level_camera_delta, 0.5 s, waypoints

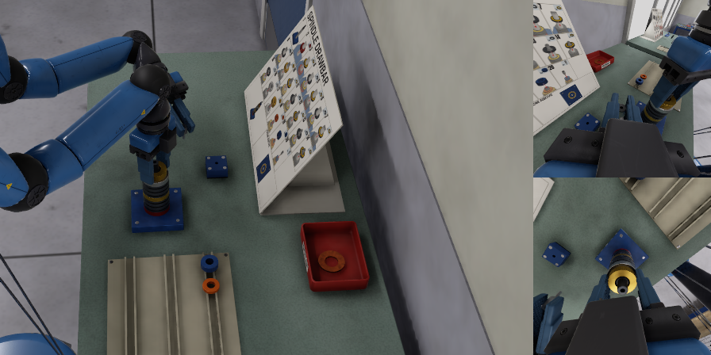R -155 1179 1163, 0 100 0, -48 0 -88, 47. L -101 1156 1270, 54 34 -77, -82 0 -57, 14. Base. Camera 2175, 5 71 70, 100 -6 0

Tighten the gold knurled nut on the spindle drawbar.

R500499500500516500514 L500500500500500500486 B500500500
